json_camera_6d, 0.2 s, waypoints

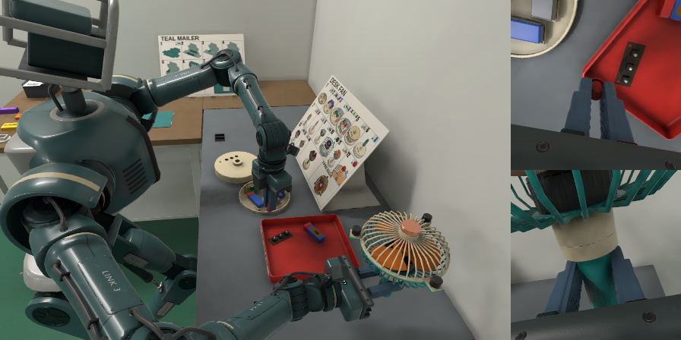R 269 212 639, 98 -14 18, 22 59 -78, 29. L 38 91 858, -1 81 59, 54 50 -68, 10. Base. Camera 673, 1 -81 -59
{"right": {"position": [0.269, 0.212, 0.639], "rotation": [-0.002, -0.799, -0.602, 0.222, 0.586, -0.779], "gripper": 0.029}, "left": {"position": [0.038, 0.091, 0.858], "rotation": [0.844, -0.312, 0.436, 0.536, 0.502, -0.679], "gripper": 0.010}, "base": [0.000, 0.000, 0.000]}

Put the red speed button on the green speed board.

{"right": {"position": [0.269, 0.211, 0.639], "rotation": [-0.003, -0.799, -0.601, 0.230, 0.585, -0.778], "gripper": 0.000}, "left": {"position": [0.010, 0.036, 0.933], "rotation": [0.850, -0.307, 0.429, 0.527, 0.509, -0.681], "gripper": 0.000}, "base": [-0.001, 0.000, 0.000]}
